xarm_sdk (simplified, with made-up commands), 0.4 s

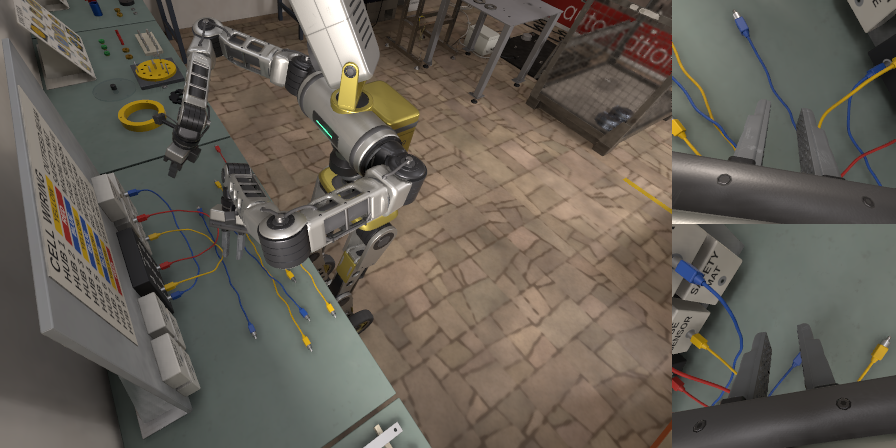R 451 -274 995, 40 -21 -89, -66 -74 -12, 25. L 412 58 966, 36 40 -85, 75 -66 0, 25. Base. Camera 486 563 1743, -37 -47 -80, -84 53 8
right.set_servo_cartesian([450.6, -273.7, 995.4, -172.5, -26.0, -44.9])
right.set_gripper_position(195)
left.set_servo_cartesian([412.1, 57.8, 965.7, 179.9, -32.3, 48.4])
left.set_gripper_position(195)
base.move(0.0, 0.0, 0.0)

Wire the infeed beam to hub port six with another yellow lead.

right.set_servo_cartesian([409.6, -292.9, 951.3, -175.9, -27.7, -58.7])
left.set_servo_cartesian([363.2, 85.0, 938.2, 180.3, -32.1, 66.3])
base.move(0.1, 0.0, 0.0)
